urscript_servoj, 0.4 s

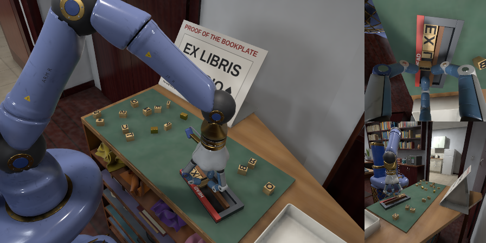R joints 9 28 -33 107 20 50 -17, 419 -250 62, 0 0 -100, 83 -56 0, 23, tips 0 -23 133, 17 11 133, -12 7 130. Torso joints 453. Base. Camera 55 -555 642, 51 59 -62, 77 -64 4
servoj([0.1546, 0.4939, -0.5713, 1.8732, 0.3421, 0.8773, -0.3035])
rq_move(214)
set_thumb([0.000, -0.023, 0.133])
set_index([0.017, 0.011, 0.133])
set_middle([-0.012, 0.007, 0.130])
set_torso([0.453])
set_base([0.000, 0.000, 0.0000])

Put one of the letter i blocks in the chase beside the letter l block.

servoj([0.1524, 0.4906, -0.5664, 1.8928, 0.3462, 0.8401, -0.3145])
rq_move(241)
set_thumb([0.000, -0.018, 0.130])
set_index([0.014, 0.004, 0.130])
set_base([0.000, 0.000, -0.0001])
